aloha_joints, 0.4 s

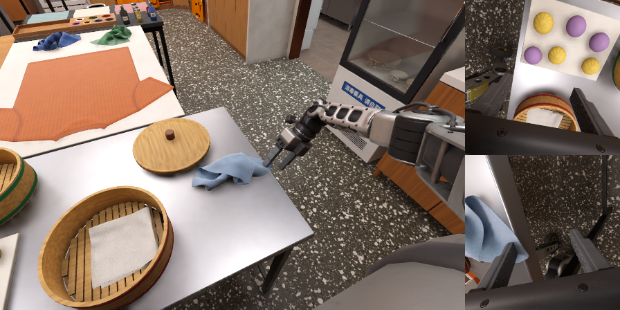R joints 51 46 -73 42 -60 72 -23, 473 -342 769, -1 61 -80, 2 -79 -61, 73. L joints 88 94 -78 120 95 -98 -62, 313 411 1043, 0 0 -100, 100 2 0, 80. Torso joints 451. Base. Head -24 48. Camera 112 -32 1322, 61 -27 -74, -41 -91 0
[1.535, 1.637, -1.369, 2.095, 1.659, -1.714, -1.084, 0.72, 0.893, 0.801, -1.279, 0.731, -1.042, 1.264, -0.394, 0.66, 0.451, 0.000, 0.000, 0.000, -0.419, 0.839]

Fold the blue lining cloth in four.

[1.535, 1.637, -1.369, 2.095, 1.659, -1.714, -1.083, 0.72, 0.860, 0.828, -1.232, 0.753, -0.976, 1.275, -0.431, 0.51, 0.451, 0.000, 0.000, 0.000, -0.419, 0.840]
